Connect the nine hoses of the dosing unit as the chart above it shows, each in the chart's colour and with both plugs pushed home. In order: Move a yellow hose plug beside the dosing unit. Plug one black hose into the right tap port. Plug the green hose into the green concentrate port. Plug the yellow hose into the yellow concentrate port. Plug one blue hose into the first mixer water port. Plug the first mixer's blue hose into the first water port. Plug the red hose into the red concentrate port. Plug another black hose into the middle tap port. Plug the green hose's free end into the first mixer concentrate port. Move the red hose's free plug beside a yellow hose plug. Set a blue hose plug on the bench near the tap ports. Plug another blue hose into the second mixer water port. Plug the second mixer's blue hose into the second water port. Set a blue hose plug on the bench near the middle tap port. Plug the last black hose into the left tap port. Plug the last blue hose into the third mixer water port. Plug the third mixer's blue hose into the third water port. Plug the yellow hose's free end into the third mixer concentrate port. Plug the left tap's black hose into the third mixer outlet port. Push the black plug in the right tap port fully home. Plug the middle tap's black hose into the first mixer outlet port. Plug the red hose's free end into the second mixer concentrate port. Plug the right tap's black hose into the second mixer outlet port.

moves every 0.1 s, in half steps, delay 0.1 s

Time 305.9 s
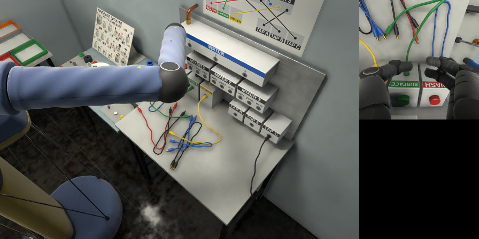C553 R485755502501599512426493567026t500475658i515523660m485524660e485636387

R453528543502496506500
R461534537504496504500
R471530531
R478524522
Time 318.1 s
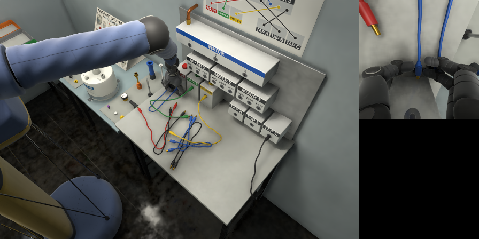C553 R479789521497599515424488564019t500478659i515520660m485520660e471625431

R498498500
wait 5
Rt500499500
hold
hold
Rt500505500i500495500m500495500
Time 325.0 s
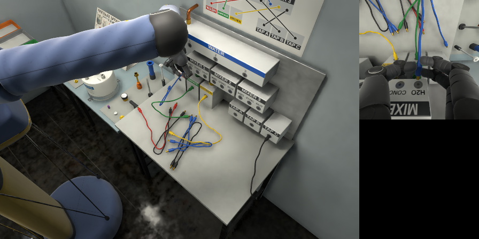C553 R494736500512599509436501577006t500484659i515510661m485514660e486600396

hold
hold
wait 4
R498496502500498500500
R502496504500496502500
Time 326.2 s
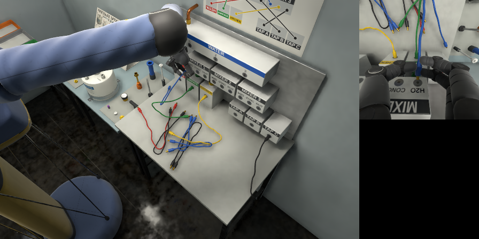C553 R496736501510599509431500573006t500484659i515510661m485514660e486600397

R504496506500492500500
R502496504500494500500
hold
R498496500
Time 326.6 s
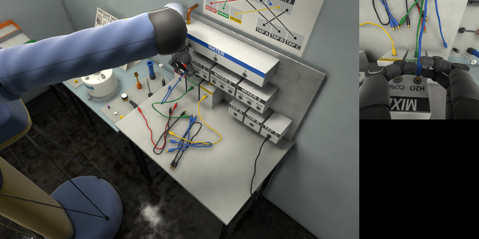C553 R497735502508599509428500569006t500484659i515510661m485514660e485600398

hold
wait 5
R498498502
R500498502
R500498504
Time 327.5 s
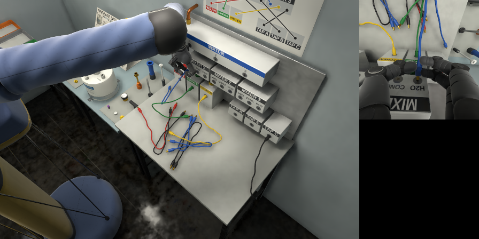C553 R497736502508599509428500569006t500484659i515510661m485514660e485600398

R502496504
R500496504
R500496502
R498496502
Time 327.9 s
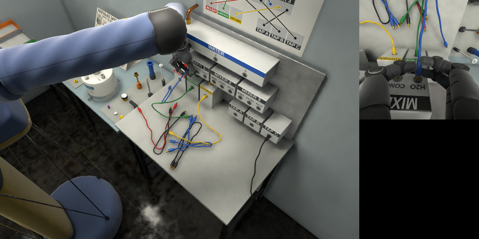C553 R498736503508599509428500569006t500484658i515510661m485514660e485600399

R498498502
hold
hold
Rt500506497i500494497m500495498
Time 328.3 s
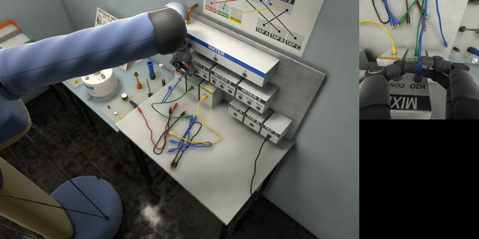C553 R498736503508599509428500569006t500484658i515510661m485514660e485600399

Rt500507497m500494498
Rt500508496i500493496m500494497
hold
Ri500492496
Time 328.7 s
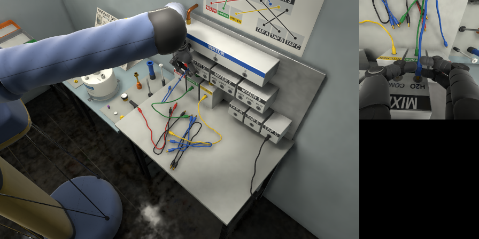C553 R498736503508599509428500569006t500484659i515510661m485514660e485600399

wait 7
R498496502
hold
R500494504
hold
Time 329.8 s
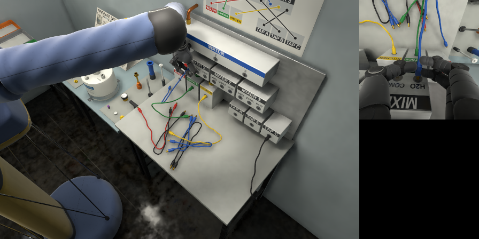C553 R498736503508599509428500569005t500484659i515510661m485514660e485600399

R500494504
R502494504
hold
R500494506
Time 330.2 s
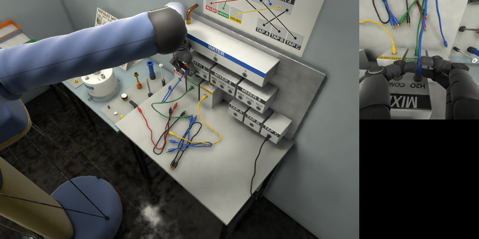C553 R499735503508599509428500569005t500484659i515510661m485514660e485600400

R500494506
hold
R502494504
R502494506
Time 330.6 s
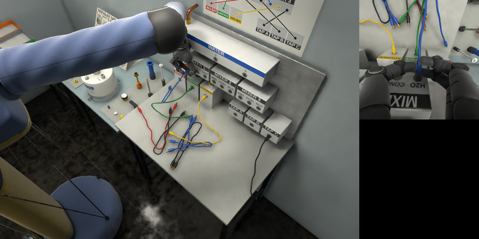C553 R499735504508599509428500569005t500484659i515510661m485514660e485600400

hold
hold
hold
hold
R502494506
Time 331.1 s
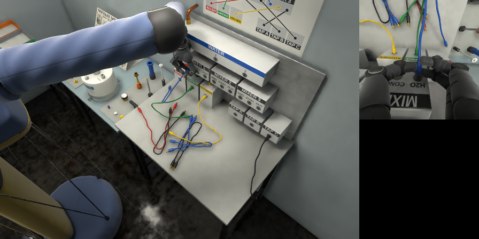C553 R499735504508599508428500569005t500484659i515510661m485514660e485600400

R504492508
hold
R504492508
hold
R504494508
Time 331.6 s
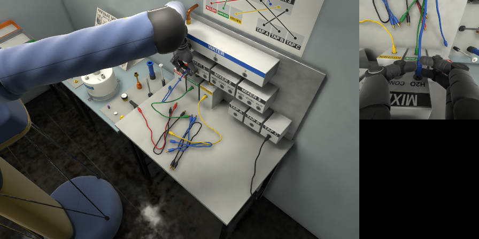C553 R499735504508599508428500569005t500484659i515510661m485514660e485600400

R504492508
R504492510
hold
hold
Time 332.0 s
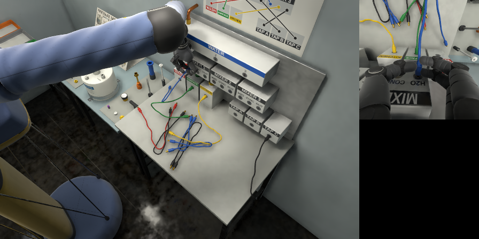C553 R499735504508599508428500569006t500484659i515510661m485514660e485600400

R504494508
hold
hold
R504496508
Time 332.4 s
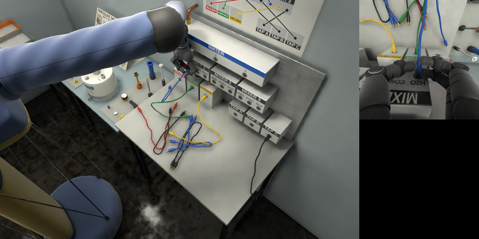C553 R499734504508599508428500569006t500484659i515510661m485514660e485600401

hold
R504496510
hold
hold
hold
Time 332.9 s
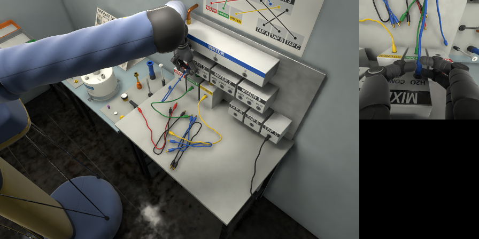C553 R500734505508599508428500569006t500484659i515510661m485514660e485600401

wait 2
R498496502t500507496i500494496m500494498
R500496504t500503498i500500498m500498499
R498496504t500498499i500507499m500503500
R496496502t500495500i500510499m500506500
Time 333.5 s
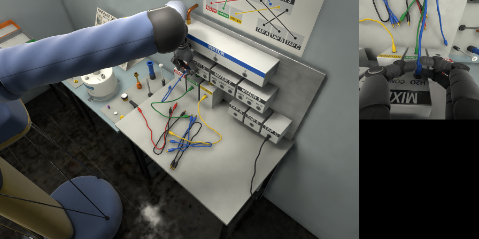C553 R500734505508599509428500569006t500483659i515510660m485514660e485600401

Ri500510500
Rt500496500i500505500
Rt500499500
hold
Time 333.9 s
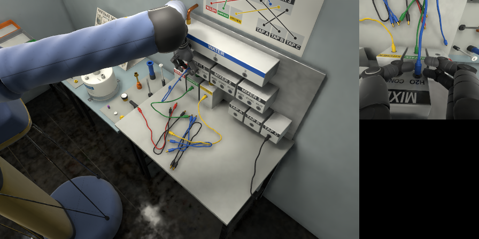C553 R499734505508599509428500569019t500479659i515520660m485520660e485600400

hold
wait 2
R496498500
R496500498500504500500
R496500498
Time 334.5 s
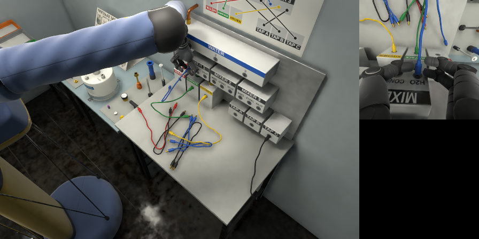C553 R499734505508599509428500569019t500479659i515520660m485520660e485600400

R496500498500504500500
hold
R496498500
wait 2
R496498498t500506500i500495500m500495500
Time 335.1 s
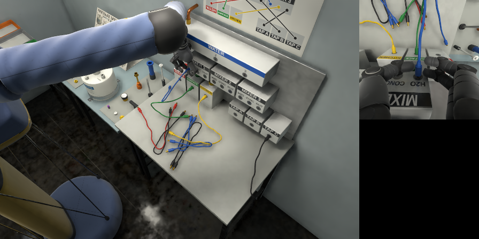C553 R499735504508599508430500571019t500479659i515520660m485520660e485601400

hold
Rm500495500
R496496500t500498500i500495500m500501500
Ri500495500m500500499
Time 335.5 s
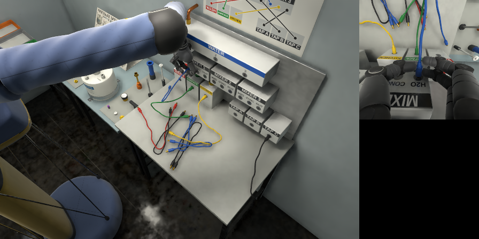C553 R499735504508599508430500571011t500483659i515515660m485517661e485601400

Ri500495500
Ri500495500
Ri500495500
Ri500495500
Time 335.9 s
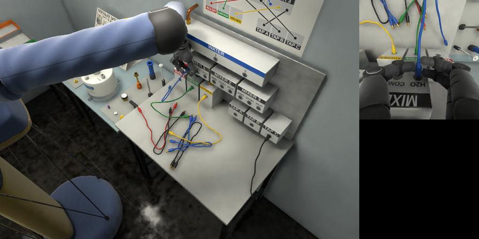C553 R499735504508599508430500571011t500480659i515510660m485517660e485601400

Ri500494500
Rt500503499i500498499m500499500
Rt500506497i500497497m500497499
hold
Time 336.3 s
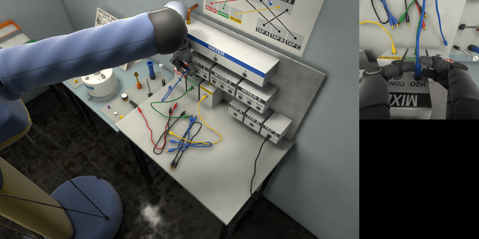C553 R499735504508599508430500571010t500480659i515508661m485516659e485601400

Rt500506497m500497499
Ri500495498
Rt500506498m500497499
hold
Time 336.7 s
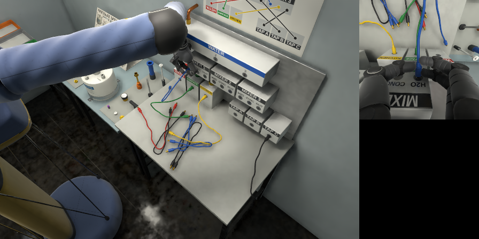C553 R499735504508599508430500571007t500482658i515509660m485515659e485601400

hold
Rt500507497i500493497m500496499
R500498504t500508496i500493496m500495498
R504496508i500492496
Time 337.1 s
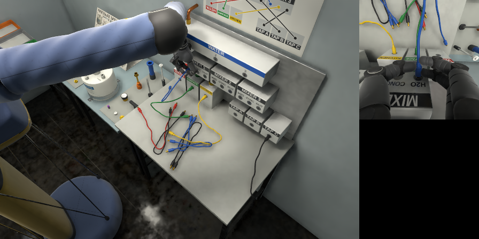C553 R499735504508599508430500571007t500483659i515509661m485515659e485601400

R506496510t500508496m500495498
hold
hold
R504496510
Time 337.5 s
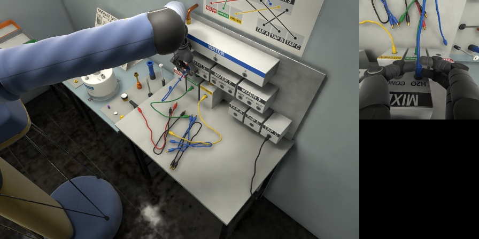C553 R499735504508599508430500571006t500483659i515509661m485515659e485601400

R506496510
hold
hold
hold
hold
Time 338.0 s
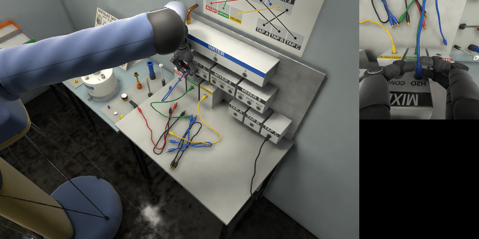C553 R500735505508599508430500571006t500483659i515509661m485514659e485601401

hold
hold
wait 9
R506496510
hold
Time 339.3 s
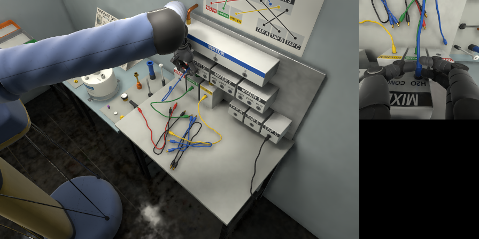C553 R500735505508599508430500571006t500483659i515509661m485515659e485601401

R506496512
hold
hold
R508496512
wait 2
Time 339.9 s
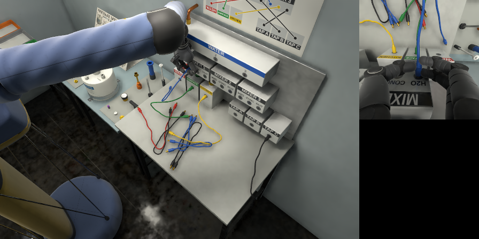C553 R500735505508599508430500571007t500483659i515509661m485514659e485601401

hold
hold
hold
R508496512
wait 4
R506496510
hold
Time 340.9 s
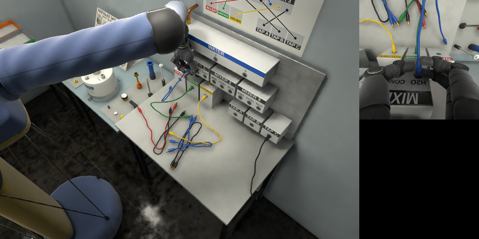C553 R500735505508599508430500571007t500483659i515509661m485514659e485601401

hold
R500498502t500507496i500494496m500496498
R500498504t500503498i500500498m500500499
R500498504t500498499i500508499m500504500
R498496502t500496500i500510500m500505501
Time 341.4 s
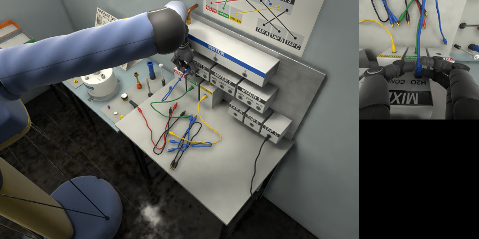C553 R500735505508599508430500571008t500482658i515511660m485515659e485601401

Rt500496501i500509500m500505501
R494496500
Ri500502500
hold
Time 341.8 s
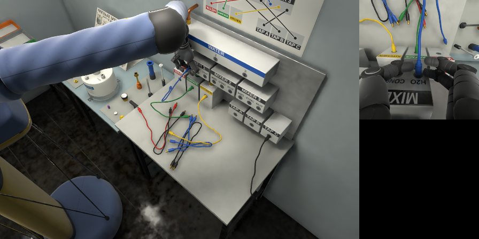C553 R500735506508599508430500571019t500478659i515520660m485520660e485601401

Rt500501500i500499500m500499500
Rt500501500m500499500
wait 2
R496498498
R494500498
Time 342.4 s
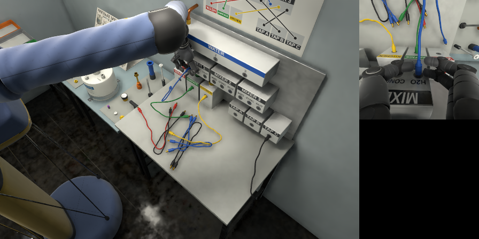C553 R500735505508599508430500571018t500479659i515519660m485520660e485601401

R492502498500502500500
R494502498
R494500498
R494500496
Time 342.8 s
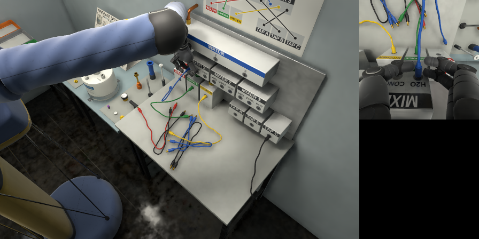C553 R500736505508599508430500572018t500479659i515519660m485520660e485602400

hold
hold
hold
R496498500t500505500i500495500m500495500
R494498500
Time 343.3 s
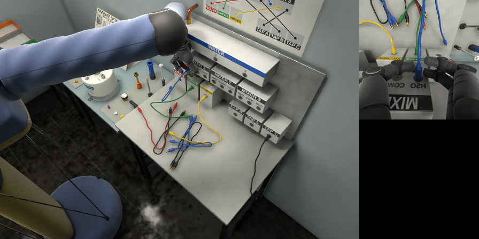C553 R499736504508599508430500572018t500479659i515519660m485519660e485602400

Rm500495500
Rt500498499i500495500m500501500
Rt500498499i500495500
Rm500501499
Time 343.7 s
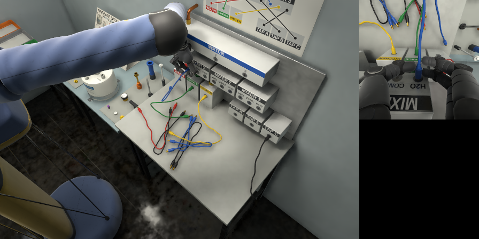C553 R499736504508599508430500572012t500481659i515513660m485517660e485602400

Ri500495500
Ri500495500
Ri500495500
Ri500495500
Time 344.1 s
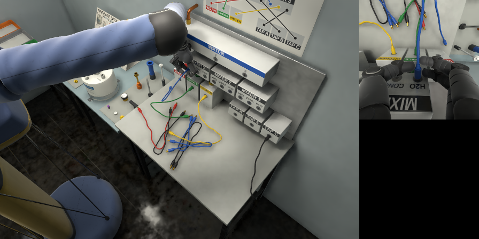C553 R499736504508599508430500572011t500479659i515509660m485517660e485602400

Ri500494500
Rt500504499i500498499m500498500
Rt500509496i500495496m500495498
Rt500513494i500492494m500491496
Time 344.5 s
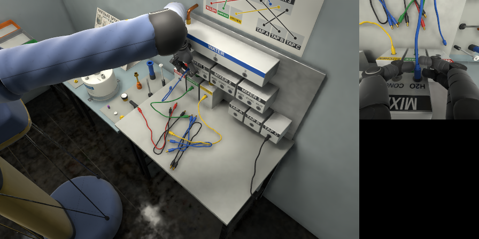C553 R499736504508599508430500572010t500480659i515507661m485517660e485602400

Rt500514493i500490494m500491496
hold
Ri500490495
hold
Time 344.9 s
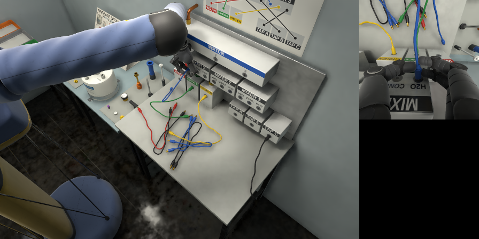C553 R499737504508599508431500572006t500482658i515506660m485515659e485602400

hold
Rm500491496
Rt500513493
hold
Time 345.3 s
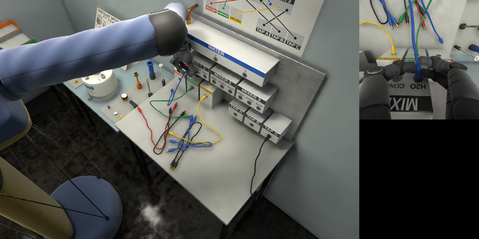C553 R499737504508599508431500572005t500482658i515506660m485515659e485602400

hold
Ri500490494
R498496504
R502496508
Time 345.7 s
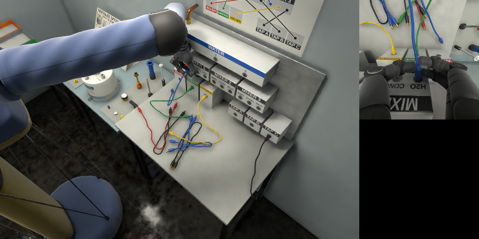C553 R499737504508599508431500572005t500483658i515506660m485515659e485602400

R504496510
hold
R504496510
R502498508498500500500
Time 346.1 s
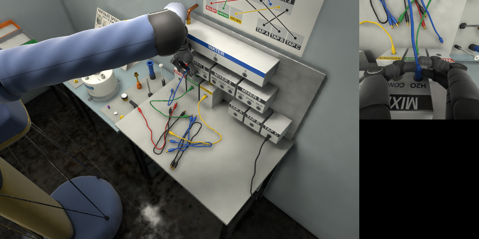C553 R499736505508599508431500572005t500483658i515506660m485515659e485602401

R502496508
R502496508
R502496508
R504496510
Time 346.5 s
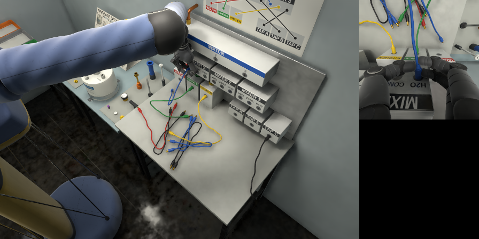C553 R500737505508599508431500572005t500483658i515506660m485515659e485602402

hold
hold
hold
R506496510
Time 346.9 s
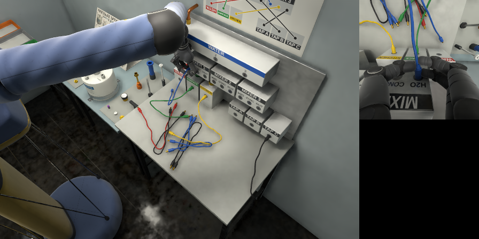C553 R500736505508599508431500572005t500483658i515506660m485515659e484603402

hold
hold
hold
hold
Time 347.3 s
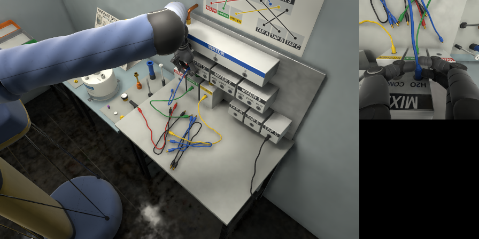C553 R500737505508599508431500572005t500483658i515506660m485515659e484603402

hold
hold
R498496504
R500496506
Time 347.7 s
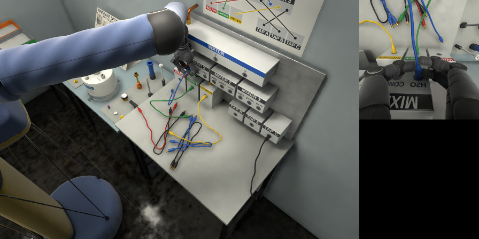C553 R500736505509599508431500572005t500483658i515506660m485515659e484603402

R500496506
R498496502
R496496502
R494496500
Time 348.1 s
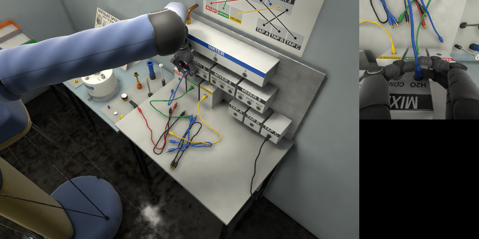C553 R500736505509599508431500572005t500483658i515506660m485515659e485603401

R492498498
R490498496
hold
Ri500490495
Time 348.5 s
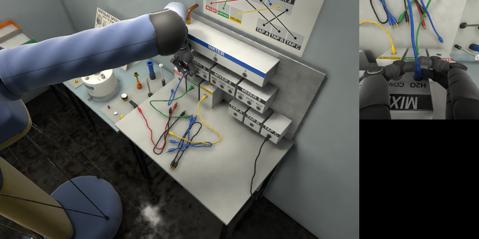C553 R500736505508599508431500572005t500483658i515506660m485514659e485602401

hold
hold
hold
R496496500500500500500
hold
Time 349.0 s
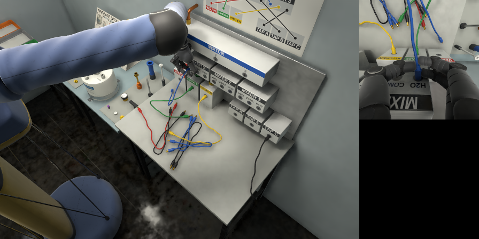C553 R499736505508599508431500572004t500483658i515505660m485514659e485602401

hold
hold
R498496500
hold
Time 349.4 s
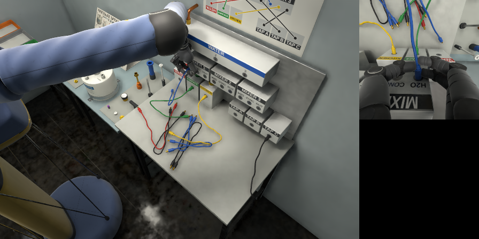C553 R500736505508599508431500573004t500483658i515505660m485515659e485602401

hold
R496498500
hold
R496496500500500500500t500507496i500498497m500496498
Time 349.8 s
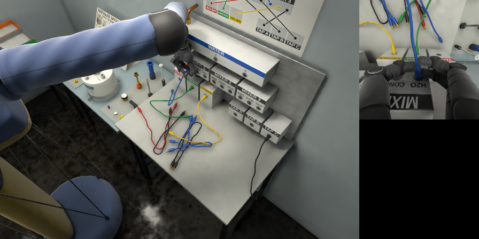C553 R500736505508599508431500572004t500483658i515505660m485515659e485602401

Rt500498500i500510500m500504500
Rt500492502i500516500m500508501
Rt500491502i500517500m500509501
Rt500493500
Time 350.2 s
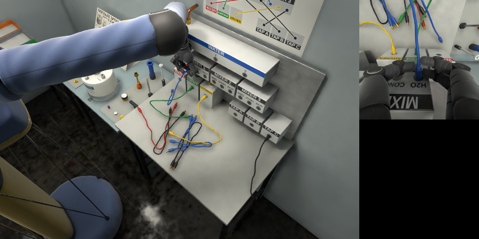C553 R500736505508599508431500573012t500481659i515513660m485518659e485602401

Rt500498499i500505500m500503500
hold
hold
hold
R492488496
